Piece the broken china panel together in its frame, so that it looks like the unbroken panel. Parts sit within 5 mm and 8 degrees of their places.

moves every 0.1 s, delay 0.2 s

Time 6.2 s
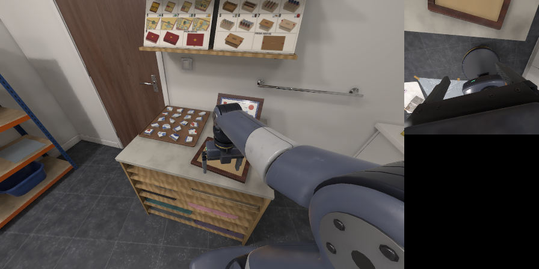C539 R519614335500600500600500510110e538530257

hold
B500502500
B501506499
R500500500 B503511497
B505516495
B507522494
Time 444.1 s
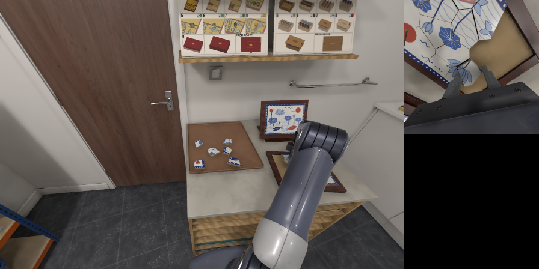C539 R622662384500600500450500414051e578567321

hold
R500499500
hold
hold
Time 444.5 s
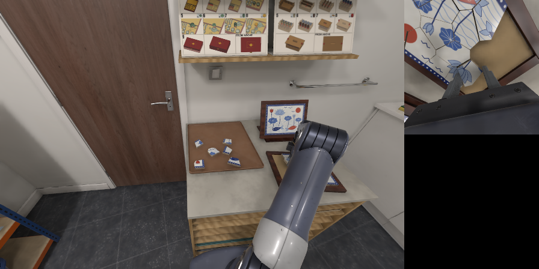C539 R622661384500600500450500414051e578567321

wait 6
R500500499
R500501499500499500500
hold
hold
hold
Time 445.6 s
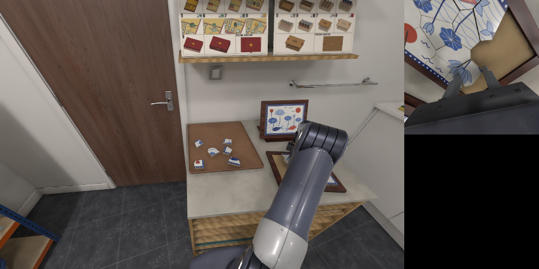C539 R622662384500600500450500413051e578568321

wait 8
R499499500500500500515
R499499500500500500509
hold
hold
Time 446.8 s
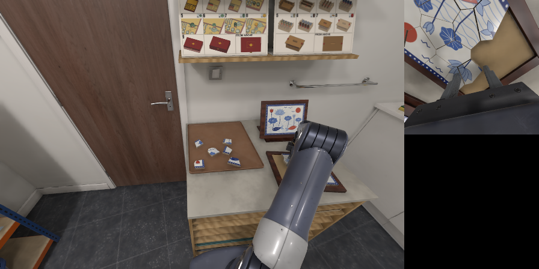C539 R622662385500600500450500413062e578568321

R500499499
R500497499
R500493499
R500488499
R500486500
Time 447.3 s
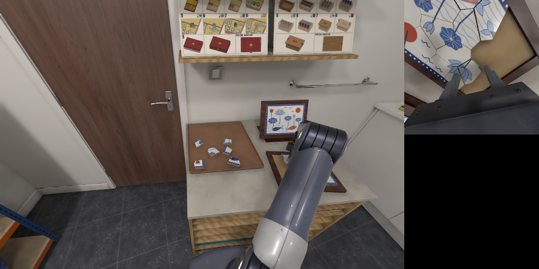C539 R622661384500600500450500413060e578567321

R499486500
R499488500
R499492500
R499496499
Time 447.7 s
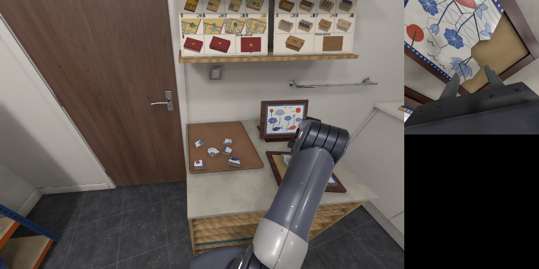C539 R622656385500600500450500413060e577566320

hold
hold
hold
hold
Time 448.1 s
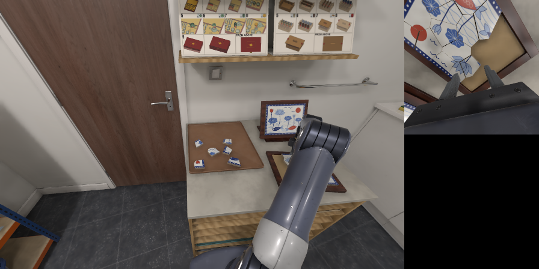C539 R622654385500600500450500413060e577565320

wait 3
R499500500500499500519
R499500500500498500500
R497499500500495500500
R495499501500492500500
R493499502500490500500
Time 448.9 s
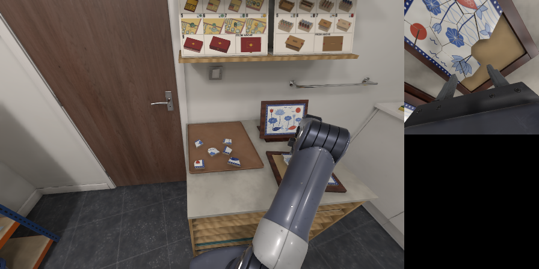C539 R622655385500600499454500411079e577565320

R492498502500488500500
R490498501500485500500
R488498501500483500500
R486499501500482500500
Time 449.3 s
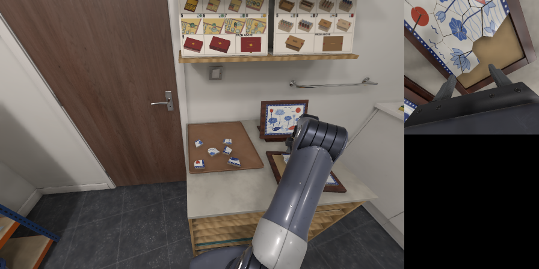C539 R618654386500600499471499404079e575564320

R484500502500481500500
R482500503500482500500
R480499503500482500500
R479498504500482500500
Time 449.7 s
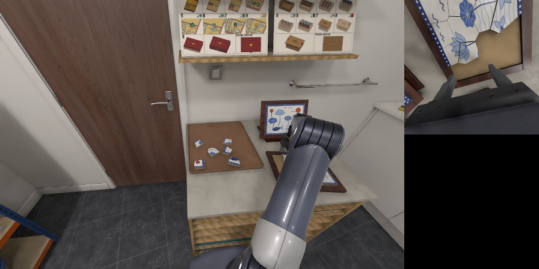C539 R611654387500600499499499400079e572562320

R479498504500482500500
R479499504500482500500
R480499504500482500500
R479499504500482500500
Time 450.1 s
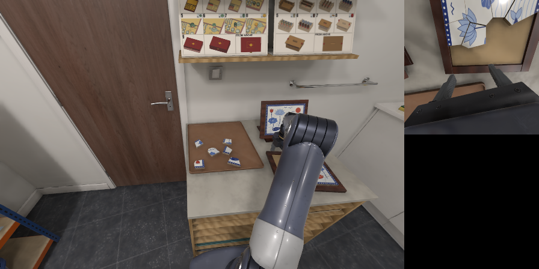C539 R602654389501600499527499404079e567560321

R478499504500481501500
R478499504500481501500
R479499504500482500500
R479498504500482500500
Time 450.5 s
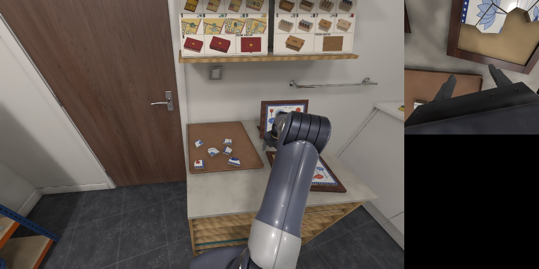C539 R593654391500600499553499415079e563559321

R479498504500482500500
R478498504500482500500
R478498504500482500500
R479498504500481500500
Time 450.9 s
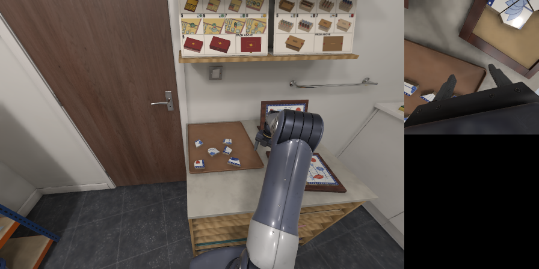C539 R584654394501600499574499433079e558558322

R480499504500482500500
R479499503500482501500
R480500503500482501500
R480500504500482500500
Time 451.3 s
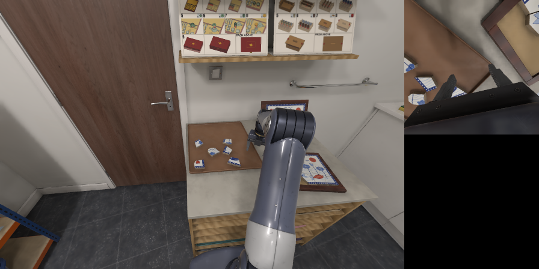C539 R574653396501600500590499457079e554557323

R479500504500482500500
R479500503500482500500
R479500503500482500500
R479500504500482500500
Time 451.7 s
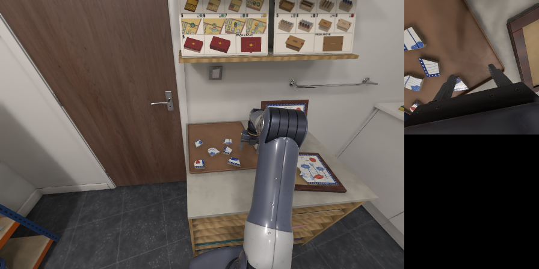C539 R565654398501600500599499484079e549557324

R480500504500482500500
R480499504500482500500
R480499504500482501500
R480500505500482501500
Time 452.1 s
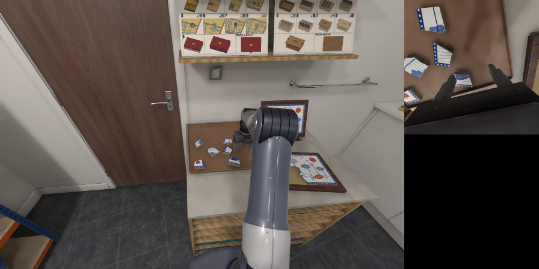C539 R556654400501600500599499512079e545557325

R480501505500482500500
R480501504500482500500
R480501503500482500500
R479500503500481500500
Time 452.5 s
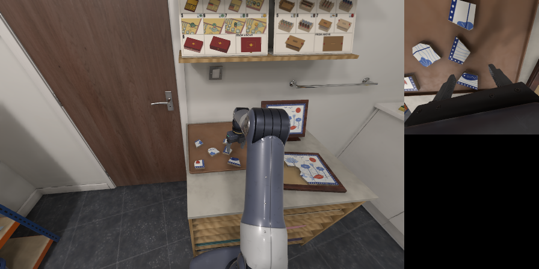C539 R547654402501600500592499539079e541558326

R479500503500482500500
R479501504500482500500
R481502504500482501500
R483502503500482501500
